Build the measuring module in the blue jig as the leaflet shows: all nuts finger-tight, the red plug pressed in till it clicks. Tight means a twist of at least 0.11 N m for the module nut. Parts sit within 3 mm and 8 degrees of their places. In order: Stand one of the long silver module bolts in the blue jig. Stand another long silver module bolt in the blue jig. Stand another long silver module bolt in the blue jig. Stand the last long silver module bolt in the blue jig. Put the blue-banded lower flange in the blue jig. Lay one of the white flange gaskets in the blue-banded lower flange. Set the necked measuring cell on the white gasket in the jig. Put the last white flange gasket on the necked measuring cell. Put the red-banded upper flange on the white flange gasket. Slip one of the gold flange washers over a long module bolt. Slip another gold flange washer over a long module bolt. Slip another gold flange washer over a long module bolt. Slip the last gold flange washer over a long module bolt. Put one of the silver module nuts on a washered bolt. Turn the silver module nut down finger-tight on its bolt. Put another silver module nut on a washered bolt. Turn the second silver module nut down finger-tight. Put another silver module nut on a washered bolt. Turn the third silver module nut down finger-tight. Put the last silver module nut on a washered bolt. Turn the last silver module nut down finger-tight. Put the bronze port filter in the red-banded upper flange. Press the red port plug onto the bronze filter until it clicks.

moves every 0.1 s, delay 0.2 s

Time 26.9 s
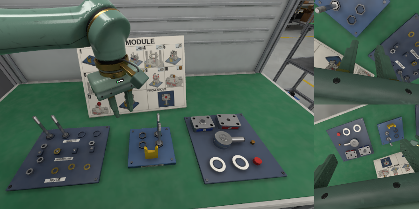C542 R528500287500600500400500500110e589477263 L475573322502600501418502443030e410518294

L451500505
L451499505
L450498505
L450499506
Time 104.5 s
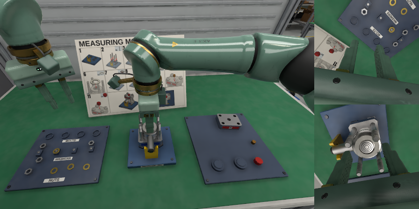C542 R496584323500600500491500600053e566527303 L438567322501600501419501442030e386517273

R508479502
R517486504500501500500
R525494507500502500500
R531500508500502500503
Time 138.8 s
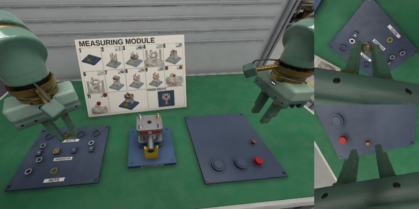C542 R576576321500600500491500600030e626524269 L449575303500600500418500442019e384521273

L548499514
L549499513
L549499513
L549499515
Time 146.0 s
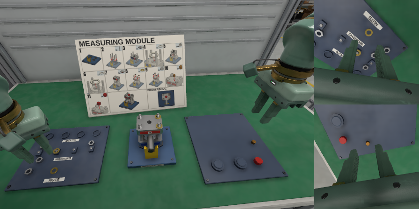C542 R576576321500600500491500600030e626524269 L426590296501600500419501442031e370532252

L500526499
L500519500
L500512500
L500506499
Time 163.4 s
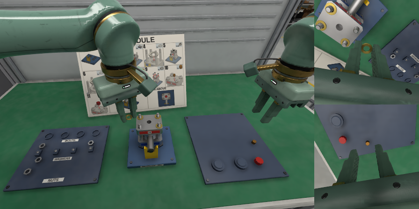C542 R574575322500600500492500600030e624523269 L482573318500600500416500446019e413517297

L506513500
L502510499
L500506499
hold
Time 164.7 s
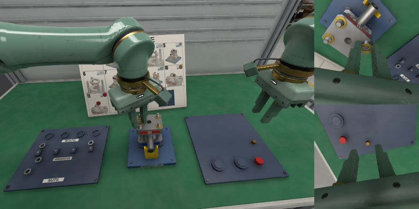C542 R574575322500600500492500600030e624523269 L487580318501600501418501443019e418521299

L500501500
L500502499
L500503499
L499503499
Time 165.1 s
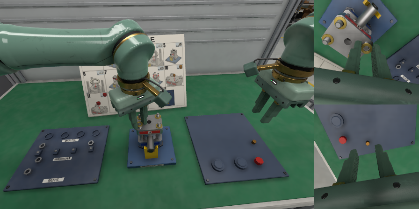C542 R574575322500600500492500600030e624523269 L487581318501600501418501443019e418522300

L499503500
L499504500
L500504500
L500503500
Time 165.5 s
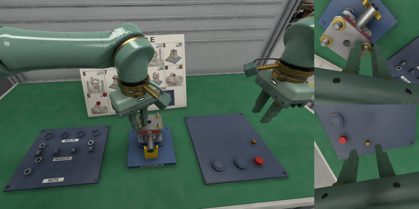C542 R574575322500600500492500600030e624523269 L487582318501600500418501443019e418523300

hold
L500501500
L500501500
L500500500
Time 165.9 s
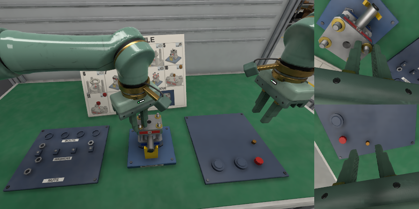C542 R574575322500600500492500600030e624523269 L487583318501600500418501443019e418524300

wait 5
L500500499500500500514
L499500499500499500508
hold
L500499500
hold
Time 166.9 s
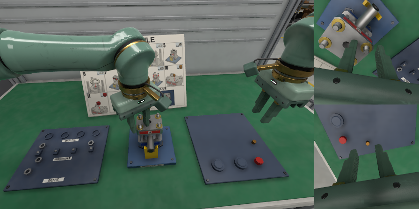C542 R574575322500600500492500600030e624523269 L487583318501600500418501443026e418524300

hold
hold
hold
L500494499
L499487499
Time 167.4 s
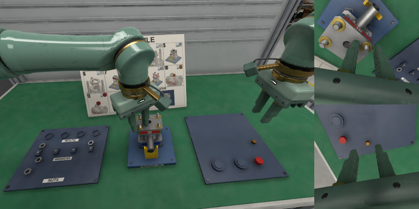C542 R574575322500600500492500600030e624523269 L487583318501600500418501443027e418524300

L499481499
L498479499
L493482500
L485487500500499501504
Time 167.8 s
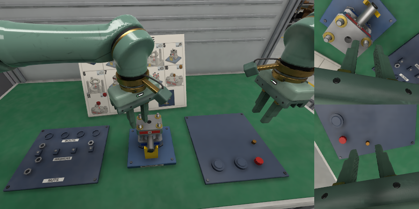C542 R574575322500600500492500600030e624523269 L487577318501600500418501443027e418521299

L478494500
L472501500500498500500
L464504501500497500500
L457506502500497500500
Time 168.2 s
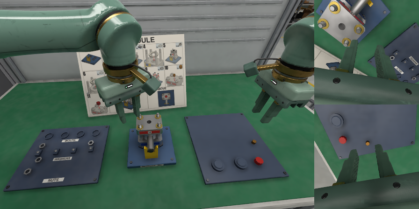C542 R574575322500600500492500600030e624523269 L480573318500600501419501442031e413517297

L453507501500497500500
L452508501500496500500
L454512500500496501500
L457517500499497501500
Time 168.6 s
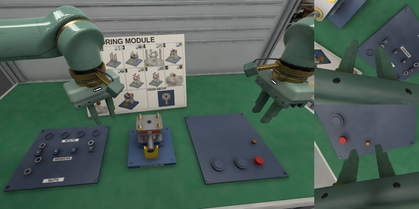C542 R574575322500600500492500600030e624523269 L461576319501600501422501438031e398519290

L467524499499498501500
L478529499500498501504
L489532500
L494532500
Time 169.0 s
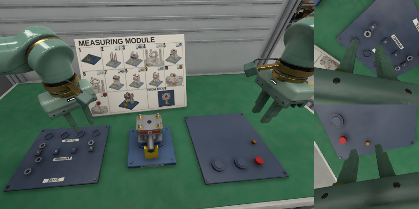C542 R574575322500600500492500600030e624523269 L445585319501600500424501435031e386524281

L498529500500500500497
L499526500
L500520500
L500513500
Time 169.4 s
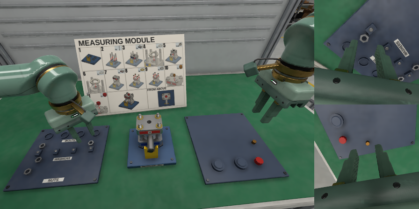C542 R574575322500600500492500600030e624523269 L443598319500600500425500434032e384531281

L500506500
hold
hold
hold
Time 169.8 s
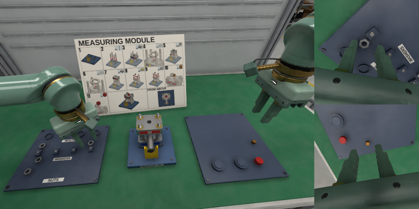C542 R574575322500600500492500600030e624523269 L443603319500600500425500434032e384534281

L500500499
L500502500
L501504500
L501504500
L500504499
L500504499
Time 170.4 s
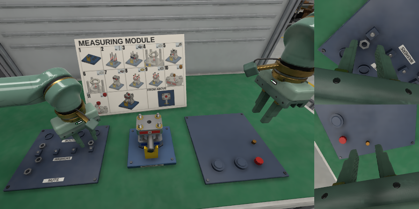C542 R574575322500600500492500600030e624523269 L443604320500600500425500434032e384535281

L500504499
L500503499
L500503499
L500503499
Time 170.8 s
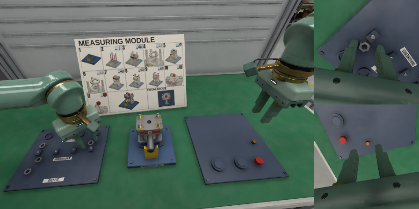C542 R574575322500600500492500600030e624523269 L443606320500600500425500434032e384536282

L500502500
L500501500
hold
hold
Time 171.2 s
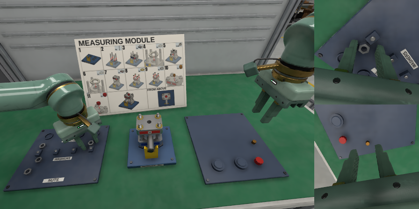C542 R574575322500600500492500600030e624523269 L443608319500600500425500434032e384536282

hold
L500499499501500500468
hold
hold
hold
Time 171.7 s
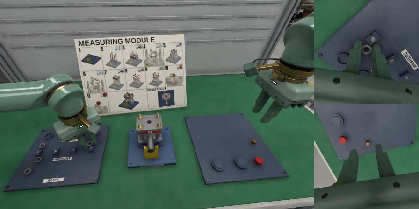C542 R574575322500600500492500600030e624523269 L443608319500600501425501434016e384536282

L500500500
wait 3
L499494500
L499489500
L500484499
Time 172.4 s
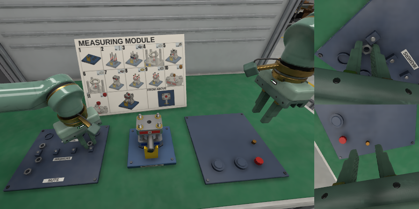C542 R574575322500600500492500600030e624523269 L443608319500600501425501434016e384537282

L500483499499499500500
L500483500499497499500
L500482500500494500500
L500478499500491500500
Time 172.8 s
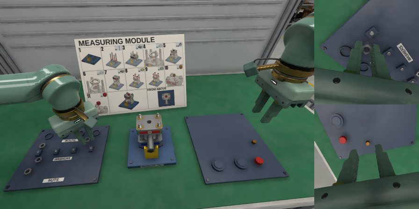C542 R574575322500600500492500600030e624523269 L443601319501600500426501433016e383534281

L501473499500488500500
L501468500500485500500
L503465500500483500500
L507467500500482500500
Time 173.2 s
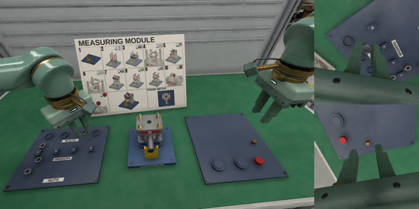C542 R574575322500600500492500600030e624523269 L443591319501600501437501423016e383530280

L511471501500482500500
L516477502500483500500
L521483503500483500500
L525489504500482500500
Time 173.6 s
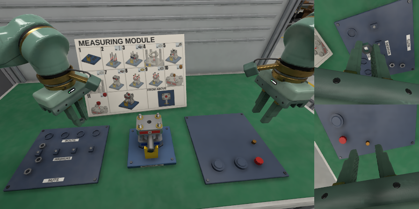C542 R574575322500600500492500600030e624523269 L447577320501600501459501409016e385524281

L528493505500482500500
L531495506500482500500
L534497506500482500500
L535498505500483499500
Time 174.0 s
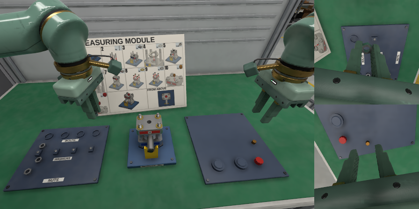C542 R574575322500600500492500600030e624523269 L458573322500600501485501401016e393521287

L535499505501483499500
L536500505501482500500
L537500506501482500500
L536499506500482499500
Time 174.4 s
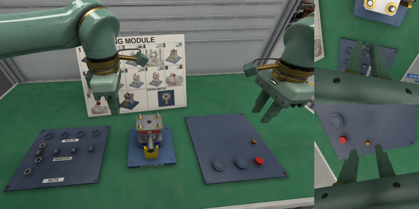C542 R574575322500600500492500600030e624523269 L473573324500600501512501401016e406521295

L534499505500483499500
L532499504501484500500
L529499504501485500500
L525499504501488499500
